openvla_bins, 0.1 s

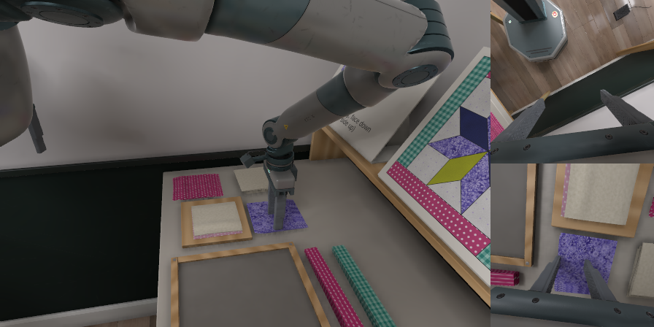R 82 147 887, -1 86 51, -17 -50 85, 54. L -608 -48 863, -1 86 51, -99 -9 13, 128. Base. Camera 598, 1 -86 -51

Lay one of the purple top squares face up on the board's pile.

128 128 128 128 128 128 107 128 128 128 128 128 128 255 128 128 128
